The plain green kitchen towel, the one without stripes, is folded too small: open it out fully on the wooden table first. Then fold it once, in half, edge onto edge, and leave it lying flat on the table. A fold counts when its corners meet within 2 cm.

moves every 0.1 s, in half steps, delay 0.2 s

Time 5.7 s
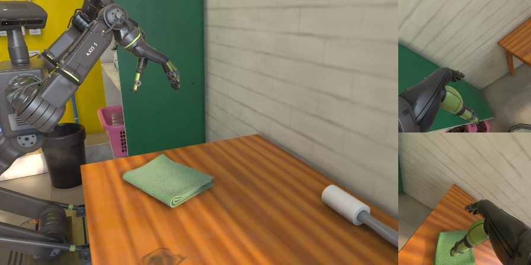C522 R469562483500600500593500536096t515488623i521606624m504606625r487607622l472604602e405563437 L434542579500600500407500463096t515512623i521394624m504394625r487393622l472396602e373520632

R499498501 L499498501
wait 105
Rr500499500
Ri501500500m501500500r500480501l501492504
Ri502500500m502500500r501448487l503463506
Ri502500500r502437457l507439486
Rr502458447l506447460
Rr502486461l505473456
Rr501499487l501496474
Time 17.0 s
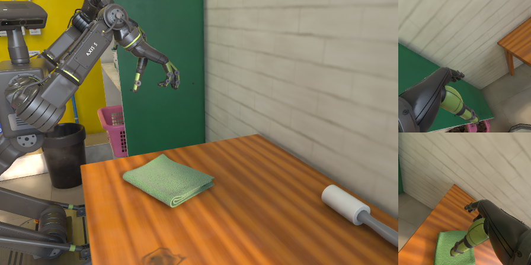C522 R469562483500600500593500536096t515488623i523605624m506606625r489544594l476552600e405563437 L434542579500600500407500463096t515512623i521394624m504394625r487393622l472396602e373520632

Rr500500498l500500491
Rr500500498
Rr500501497l500500498
Rr500500498l500500498
Rr500500498
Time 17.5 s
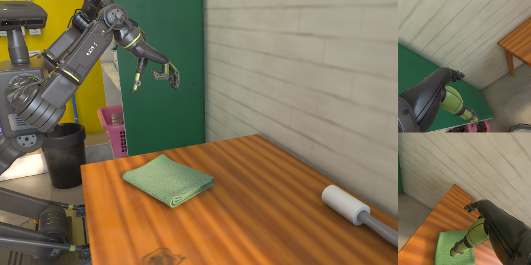C522 R469562483500600500593500536096t515488623i523606624m506606625r490540568l479539563e405563437 L434542579500600500407500463096t515512623i521394624m504394625r487393622l472396602e373520632

R497494503r500500499l500500498 L497496503
R497486503e499490499 L497488503e501488499
R499472501e499476499 L497474503e501474499
R499460501e499464499 L497460500e500462497
R499450501e501456501 L497450500e500456494
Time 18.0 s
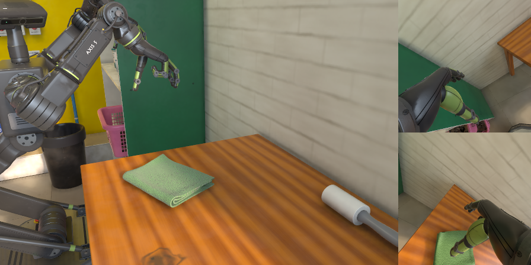C522 R469560483500600500593500536096t515488623i523606624m506606625r490540566l478539560e405562437 L434540579500600500407500463096t515512623i521394624m504394625r487393622l472396602e373519632

R497444500e503454503 L499444501e499452493
R497450500e501458501 L497452503e499456496
R499458501e499462499 L496460501e500460497
R497460503e499462499 L499460501e501462499
R497460503e497462497 L499460501e501460499
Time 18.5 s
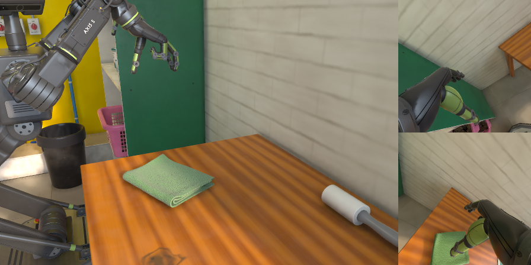C522 R469548483500600500593500536096t515488623i523606624m506606625r490540566l478539560e406551437 L434528579500600500407500463096t515512623i521394624m504394625r487393622l472396602e373507632

R499458501e497460497 L499458501e501460499
R497456500e499460499 L497456503e501460499
R496456501e499460499 L496458501e501460499
R497460503e497460497 L496460501e501460499
R499468501e493464496 L496468501e501462501
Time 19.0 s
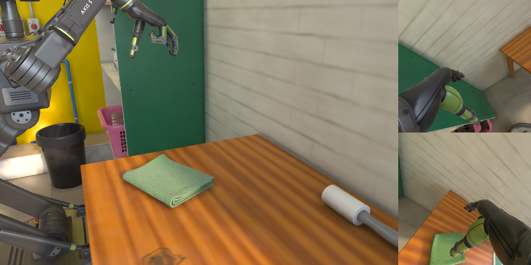C522 R469536483500600500593500536096t515488623i523606624m506606625r490540566l478539560e406540437 L434516579500600500407500463096t515512623i521394624m504394625r487393622l472396602e373496632

R497480500e493478496 L499482501e503476503
hold
hold
hold
hold
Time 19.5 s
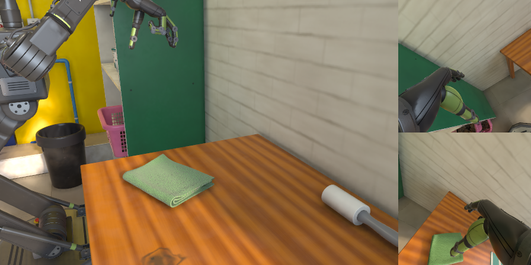C522 R470531483500600500593500536096t515488623i523606624m506606625r490540566l478539560e405532436 L435511579500600500407500463096t515512623i521394624m504394625r487393622l472396602e373489632

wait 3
L496498501
R499504499500498500500t500501500i501499500m500499500
R502536484500492500500
R504570469500488500500t500502501i500498501
R505584462500486500500i500499501m500498500
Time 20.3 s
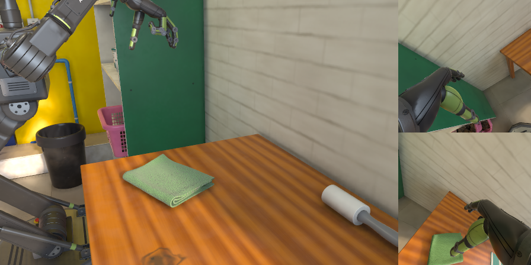C522 R470533482500600500593500538096t515488623i524605624m506606625r490540566l478539560e405533436 L434511579500600500407500463096t515512623i521394624m504394625r487393622l472396602e373489632

R507584461501484499500t500502501m500497500
R505584462501484499500
R507584463500484500500t500503501m501500500
R507582463499484499500t500507502i500499501m500498501r500500499l500500499
R507584463499484499500t500502500m500498500r499500500
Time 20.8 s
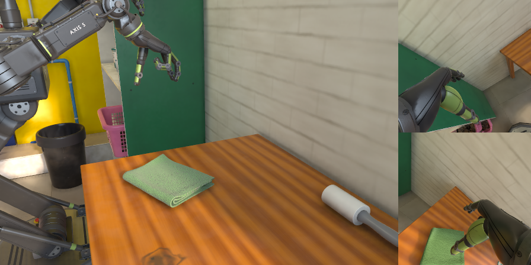C522 R472556471499600500586500551096t515491624i524602625m506603625r490540566l478539560e392539429 L434511579500600500407500463096t515512623i521394624m504394625r487393622l472396602e373489632

R507584463501486499500t500506501i500498500m500496500r500500499
R507582463501486499500t500499499r500500501l501500500
R507584461500484500500t500506501i500496501m500497500r500500499
R507584463500484500500t500498500i500501500m500500499r500500501
R507582463499484499500t500504501i500498500m500497500r500500499
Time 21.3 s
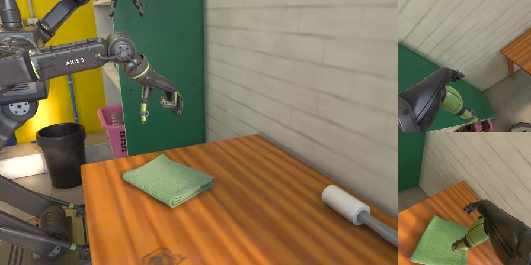C522 R474580461500600500578500563088t515496625i524600626m506599625r490540566l479539559e385539426 L434511579500600500407500463096t515512623i521394624m504394625r487393622l472396602e373489632

R506574466499486499500t500497499i500502499m500499500r500500501
R503546480t500504500i500498500m500496500r500500499l500500499
R499516493t500511501i500495501m500494500r500500497l500500498
R497502500500498500500t500497499i500499500m500502500r500500501l500500501
Rr500500501l500500501
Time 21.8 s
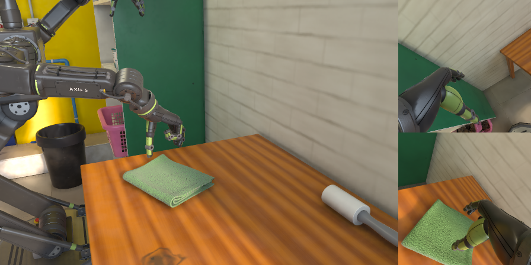C522 R476599453500600500570500571083t515499625i524598626m506596625r490540565l479539559e388540427 L434511579500600500407500463096t515512623i521394624m504394625r487393622l472396602e373489632

Ri500503499r500500502
R499496501
Rt500499500
hold
R497494503
R496492504
